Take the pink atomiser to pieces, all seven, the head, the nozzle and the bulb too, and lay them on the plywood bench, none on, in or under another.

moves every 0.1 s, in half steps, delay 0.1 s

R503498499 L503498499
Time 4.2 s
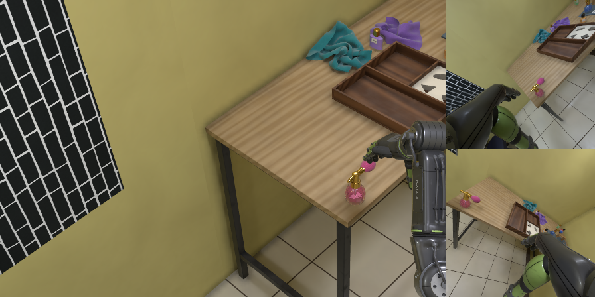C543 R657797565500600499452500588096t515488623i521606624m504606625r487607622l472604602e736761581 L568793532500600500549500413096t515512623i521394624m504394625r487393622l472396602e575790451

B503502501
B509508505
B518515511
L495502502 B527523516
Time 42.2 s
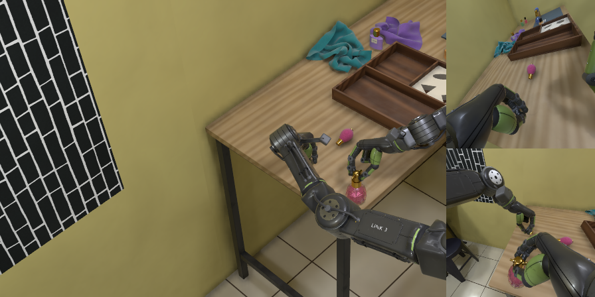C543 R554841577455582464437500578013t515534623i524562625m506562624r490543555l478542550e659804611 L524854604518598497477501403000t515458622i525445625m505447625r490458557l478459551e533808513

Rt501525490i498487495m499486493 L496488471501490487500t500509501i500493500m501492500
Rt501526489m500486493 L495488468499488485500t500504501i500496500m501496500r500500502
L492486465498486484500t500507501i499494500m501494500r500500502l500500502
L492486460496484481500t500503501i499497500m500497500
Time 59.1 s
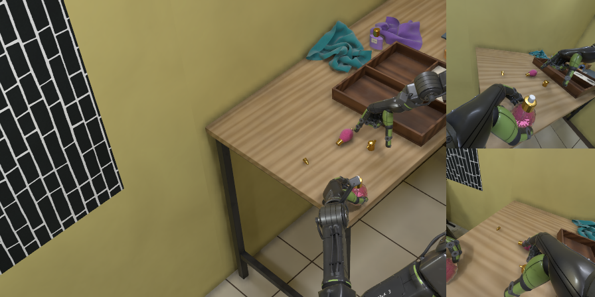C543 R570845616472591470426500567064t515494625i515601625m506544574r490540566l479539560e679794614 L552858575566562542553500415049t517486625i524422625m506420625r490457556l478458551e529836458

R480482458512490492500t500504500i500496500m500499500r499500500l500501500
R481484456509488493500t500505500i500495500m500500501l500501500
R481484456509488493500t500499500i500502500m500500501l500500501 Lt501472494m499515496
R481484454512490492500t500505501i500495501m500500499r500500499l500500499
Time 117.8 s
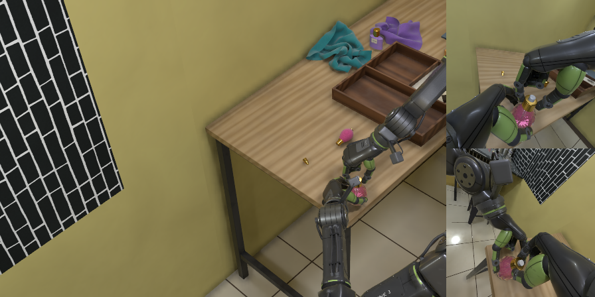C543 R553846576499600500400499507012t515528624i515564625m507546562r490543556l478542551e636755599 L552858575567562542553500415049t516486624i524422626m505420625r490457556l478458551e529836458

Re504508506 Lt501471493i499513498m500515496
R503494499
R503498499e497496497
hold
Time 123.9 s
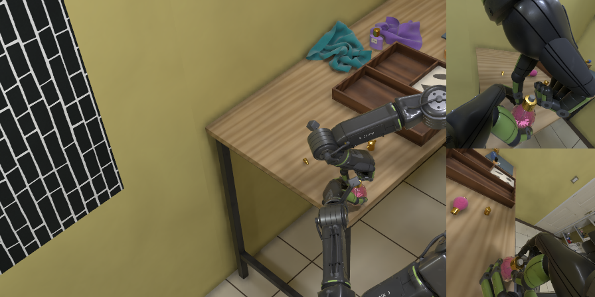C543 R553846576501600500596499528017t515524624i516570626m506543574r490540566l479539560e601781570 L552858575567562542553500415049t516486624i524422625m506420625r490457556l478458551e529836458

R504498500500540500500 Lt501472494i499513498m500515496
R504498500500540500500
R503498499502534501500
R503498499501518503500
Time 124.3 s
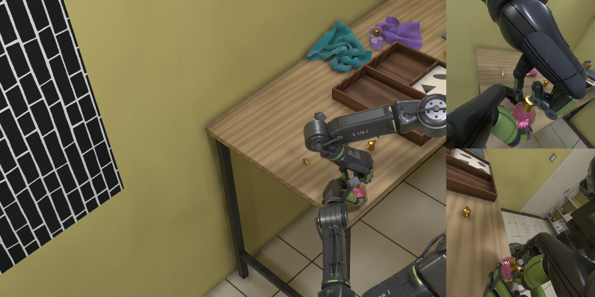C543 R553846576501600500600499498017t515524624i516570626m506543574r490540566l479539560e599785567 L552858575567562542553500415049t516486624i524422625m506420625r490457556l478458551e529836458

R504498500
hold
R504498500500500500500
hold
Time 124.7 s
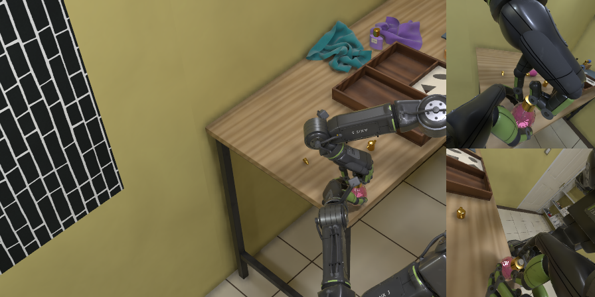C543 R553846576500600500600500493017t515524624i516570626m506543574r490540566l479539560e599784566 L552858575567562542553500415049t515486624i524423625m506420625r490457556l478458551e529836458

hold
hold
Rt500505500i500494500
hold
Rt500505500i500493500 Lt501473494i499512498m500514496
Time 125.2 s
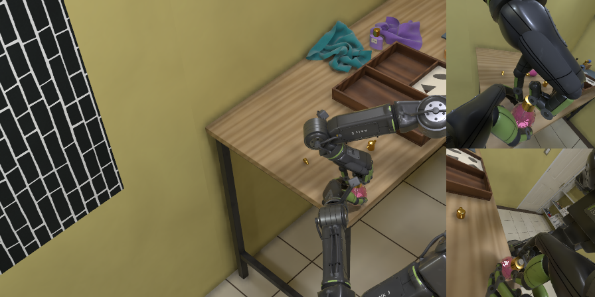C543 R553846576501600500600499493016t515525625i516569626m506543574r490540566l479539560e599785566 L552858575567562542553500415049t515486624i524423625m506420625r490457556l478458551e529836458

Rt500501500i500497499
Rt500505499i500493498m500500499r500500499l500500499
Rt501509497i501489496m500500497r500500497l501500497
Rt501511497i501489497
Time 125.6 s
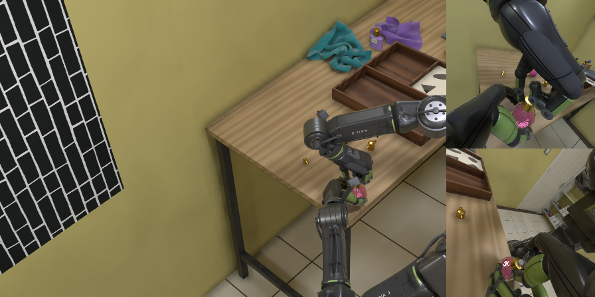C543 R553846576501600500600499493012t515527625i515566626m506544574r490540566l479539559e599785566 L552858575567562542553500415049t515486624i524423625m506420625r490457556l478458551e529836458

Ri502488497m500500497r500500497l501501497
Rm500500497r500500497l501501497
Rm500500497
R504496500m500500497r500500497l500500498
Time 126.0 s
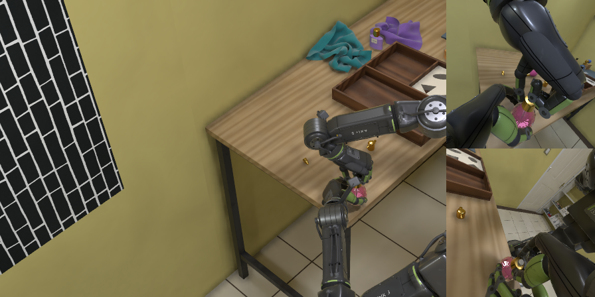C543 R553846576501600500600499493011t515528624i515565626m506544570r490540562l479540555e599785566 L552858575567562542553500415049t515486624i524423625m506420625r490457556l478458551e529836458

Ri501489497m500500497r500500497l500500498
hold
Rm500500497r500501497l500501498
hold
Rm500500497
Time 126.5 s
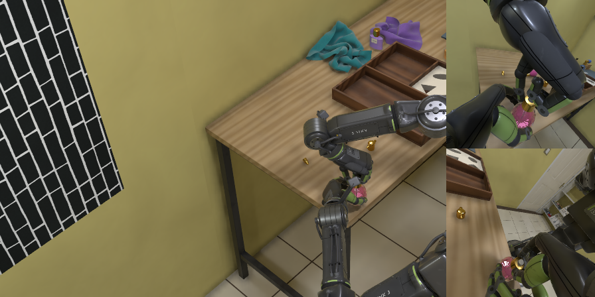C543 R553846576501600500600499493011t515528624i515565626m506544566r490540558l479540553e599785566 L552858575567562542553500415049t515486624i524423625m506420625r490457556l478458551e529836458

Lt503473494
Rm500501498r499501499l500501499
hold
R504496500500486500500
R504496500500466500500r500502499
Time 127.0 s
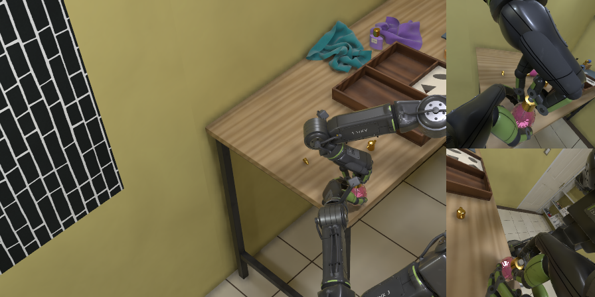C543 R553846576501600500600499493011t515528624i515565626m506545563r490541556l478541551e599785566 L552858575567562542553500415049t516486624i524423625m506420625r490457556l478458551e529836458

R504496500500454500500
R505498498500452500500
R505496498500452500500
R504496500500452500500
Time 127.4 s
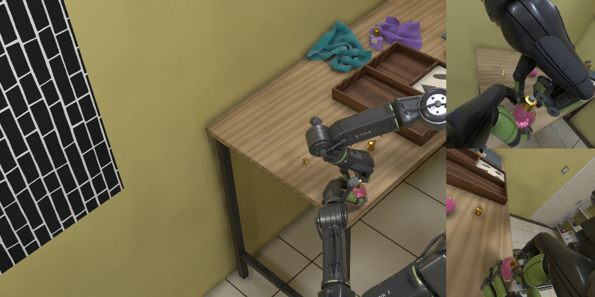C543 R553846576501600500597499523011t516528624i515564626m506545563r490543556l478542551e600780568 L552858575567562542553500415049t516486624i524423625m506420625r490457556l478458551e529836458

R503498499500450500500
R503496499500450500500
R503496499500450500500
R503496499500450500500
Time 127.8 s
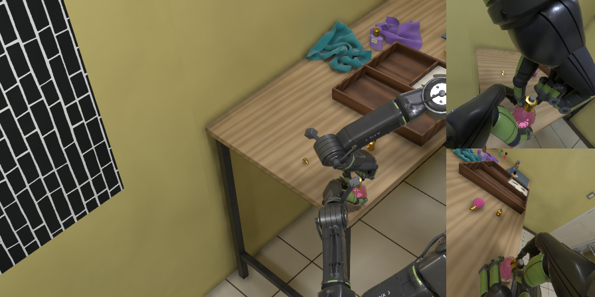C543 R553846576501600501582499557011t516528624i515564626m506545563r490543556l478542551e602774571 L552858575567562542553500415049t516486624i524423625m507421625r490457556l478458551e529836458

R504496500500450500500
R504498500500448500500
R504496500500448500500
R504496500500446500500
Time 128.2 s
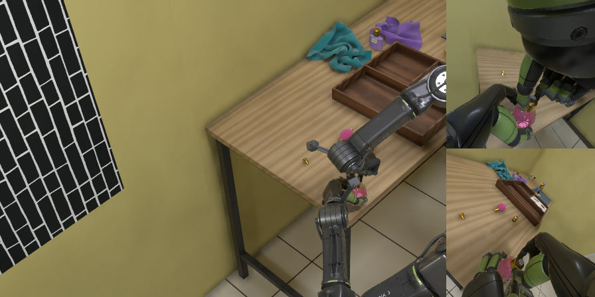C543 R553846576501600501554499584011t516528624i515564626m506545563r490543556l478542551e606767574 L552858575567562542553500415049t516486624i524423625m507421625r490457556l478458551e529836458

R504498500500444500500t499511497
R502496501500440500500
R502496501500438500500
R504496501500436500500
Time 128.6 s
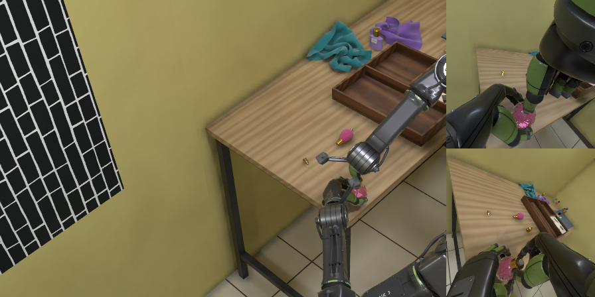C543 R553846576501600501513499599011t516528624i515565626m506545563r490543556l478542551e611762579 L552858575567562542553500415049t516486624i524423625m507421625r490457556l478458551e529836458

R504496501500430500500
R504496501499426502500
R504496500499424502500
R504496500500428500500
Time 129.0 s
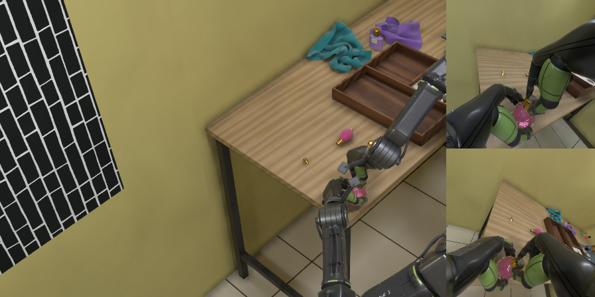C543 R553846576500600501461499592011t516528624i515565626m506545563r490543556l478542551e619757586 L552858575567562542553500415049t516486624i524423625m507421625r490457556l478458551e529836458

R502498501500432500500
R502498501500436500500 Lt501472494i498512498m499514497
R502496501499438502500
R504496501497444501500
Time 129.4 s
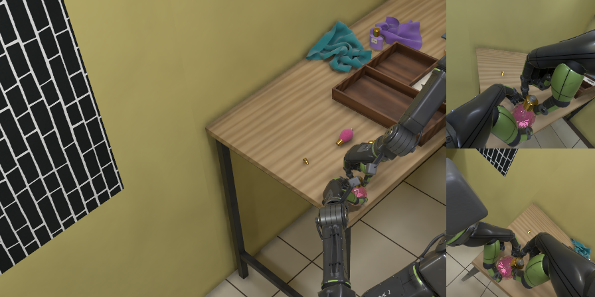C543 R553845576500600501420499560011t516529624i515565626m506545563r490543556l478542551e629756594 L552858575567562542553500415049t516486624i524423625m506421625r490457556l478458551e529836458

R504498501498450499500
R501498503500452500500t498510498
R499496502500454500500
R501496503498466499500
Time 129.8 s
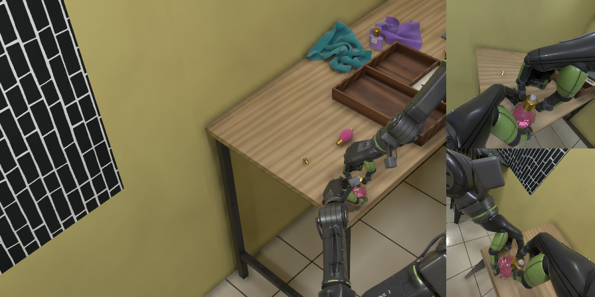C543 R553845576500600501403499523011t516529624i515565626m506545563r490543556l478542551e635755599 L552858575566562542553500415049t516486624i524423625m506421625r490457556l478458551e529836458

R501498503497486501500
hold
R502498501500500500500
hold
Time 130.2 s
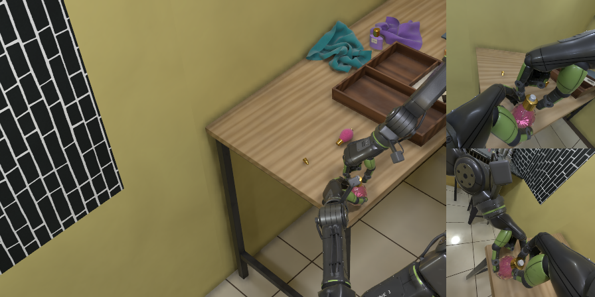C543 R553845576499600500400499507011t515528625i515565626m506545563r490543556l478542551e637754599 L552858575567562542553500415049t516486624i524422625m506421625r490457556l478458551e529836458

R503498499 Lt500471494i499513498
hold
hold
R502496501e505512508
hold
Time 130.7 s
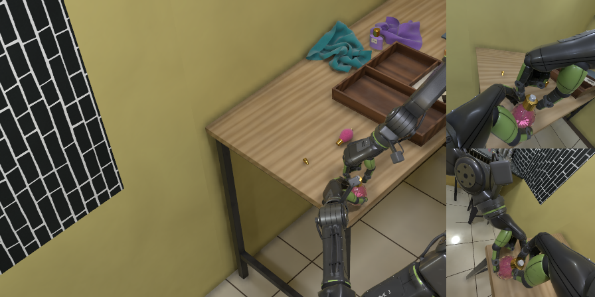C543 R553845576499600500400499507011t515528625i515565626m506545563r490543556l478542551e637754599 L552858575567562542553500415049t516486624i524422625m506421625r490457556l478458551e529836458

R504496501
R504494501e503504503 Lt499472494
R503494499e506506507 L503498499
R503498499e498500499
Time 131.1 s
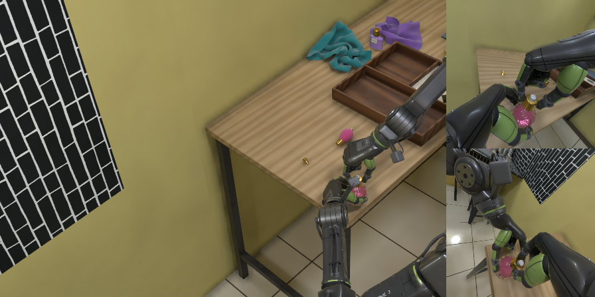C543 R553845576499600500400499507011t515528625i515565626m506545563r490543556l478542551e638756600 L552858575567562542553500415049t516486624i524422625m506420625r490457556l478458551e529836458

Rt500511497
L503498499
hold
hold
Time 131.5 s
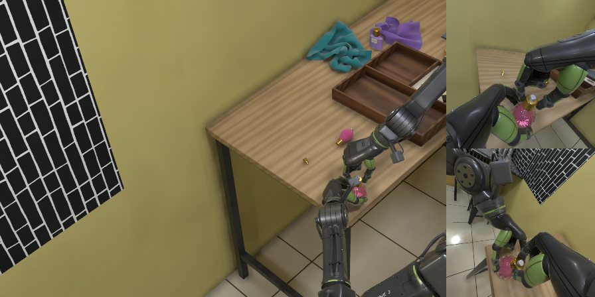C543 R553845576499600500400499507011t515528625i515565626m506545563r490543556l478542551e638756600 L552858575567562542553500415049t515486624i524422625m506420625r490457556l478458551e529836458

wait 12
R503498499t500507498i501493498
Rt500502500i500498500
Rt500498500i500502500 Lt499472494
Rt500496500i500504500
Rt500496500i500504500
